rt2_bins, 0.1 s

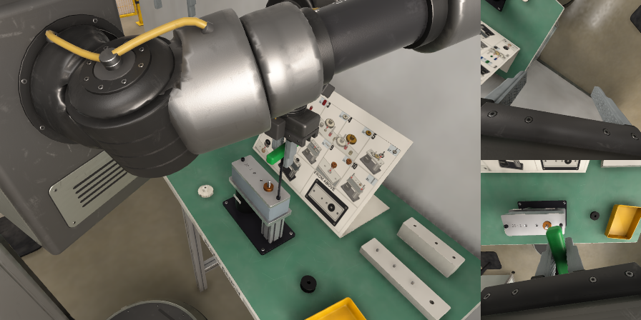R 362 -274 1108, 1 -1 -100, -21 -98 1, 17. L 582 189 1257, 0 0 -100, 0 100 0, 110. Base. Camera -92 -473 1554, 61 41 -68, 55 -83 0

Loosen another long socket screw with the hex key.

0 128 129 129 127 128 146 255 128 128 128 128 128 128 0 128 128 128
